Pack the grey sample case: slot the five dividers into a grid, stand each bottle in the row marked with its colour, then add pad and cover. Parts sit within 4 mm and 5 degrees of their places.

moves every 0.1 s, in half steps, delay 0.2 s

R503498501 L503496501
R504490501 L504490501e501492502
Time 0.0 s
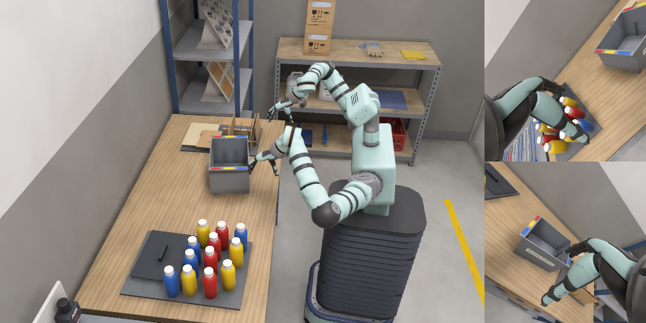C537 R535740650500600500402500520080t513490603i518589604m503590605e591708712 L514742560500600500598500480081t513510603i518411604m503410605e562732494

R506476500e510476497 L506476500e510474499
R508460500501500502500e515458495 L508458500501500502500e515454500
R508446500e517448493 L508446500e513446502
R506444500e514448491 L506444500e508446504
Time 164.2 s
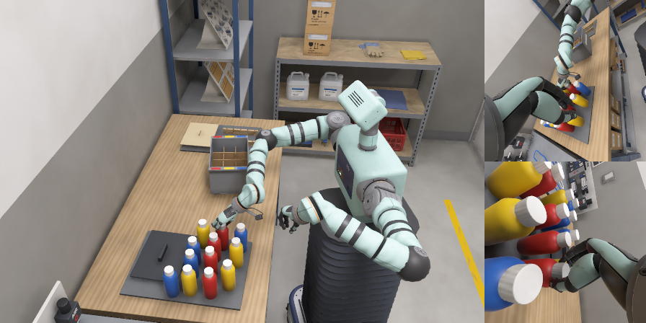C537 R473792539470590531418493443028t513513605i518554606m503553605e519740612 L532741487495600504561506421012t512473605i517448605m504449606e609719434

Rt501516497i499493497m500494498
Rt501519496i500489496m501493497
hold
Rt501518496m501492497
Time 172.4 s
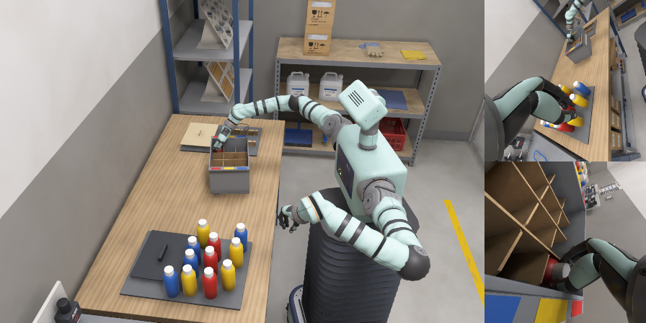C537 R461794675457589514461496408030t512513605i518557605m503555606e558740693 L532741487495600504561506421012t512473605i517448605m504449606e608719434

hold
Rt501495500
Rt501495499
hold
Rt500495499
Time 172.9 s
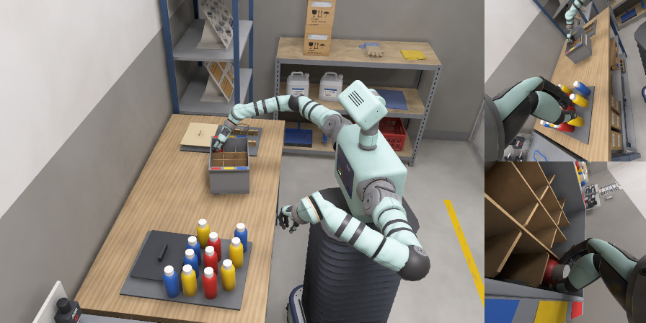C537 R461794674457589514461496408034t513511604i518559605m503557606e558740693 L532741487495600504561506421012t512473605i517448605m504449606e609719434

hold
R503496503498500501500t499494500
hold
R504498505t498494500
Rt498494500
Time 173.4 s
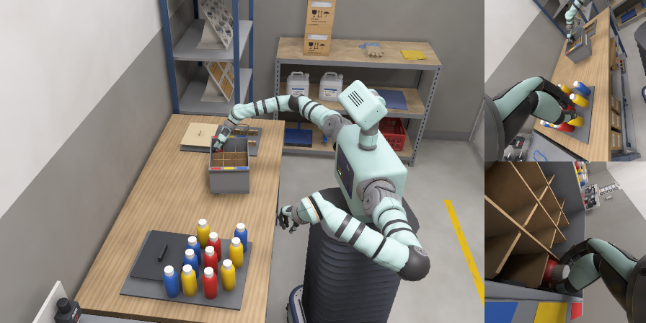C537 R461793674457589514461495408035t513510604i518559605m503557606e558740693 L532741487495600504561506421012t512473605i517448605m504449606e609719434

hold
hold
Rt498494500
hold
R502492506
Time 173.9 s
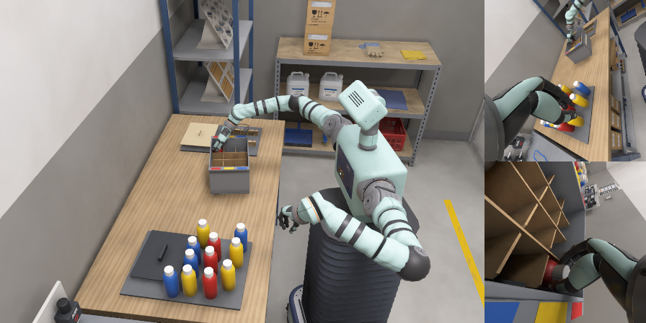C537 R461794674457589514461495408035t513510605i518559605m503557606e558740693 L532741487495600504561506421012t512473605i517448605m504449606e609719434

R502476506t498494499
R501456504
R503436503
R504422499t497489499i500507500m500508500
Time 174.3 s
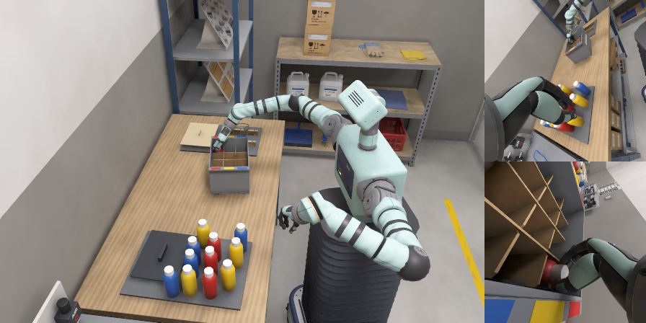C537 R461789674457589514460495408035t514510605i518559605m503557606e559738693 L532741487495600504561506421012t512473605i517448605m504449606e609719434

R500420481497504499500t498492499i500508500m500510499
R499430454494508495500t500501500
R497460423494512494500t501508501i500503500m501504500
R495486401491516492500t501509501e479484488
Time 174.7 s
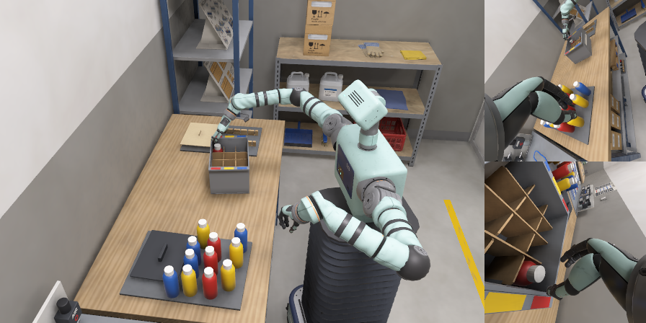C537 R461775672458590514458494409051t511501604i518565605m503565605e559731693 L532741488495600503561506421012t512473605i517448605m504449606e608719434

R494496393489518491500t501506500
R496494392489518491500
R496494392489520493500
R497496394489520493500
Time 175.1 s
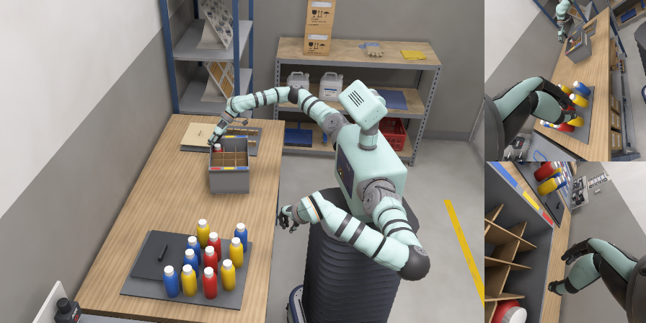C537 R460772647467594512445491417044t512510604i518567605m504568605e553728689 L532741487495600503561506421012t512473605i517448605m504449606e608719434

R497496394489518493500
R497496394489518491500
R497496394487520491500
R497496394487520493500
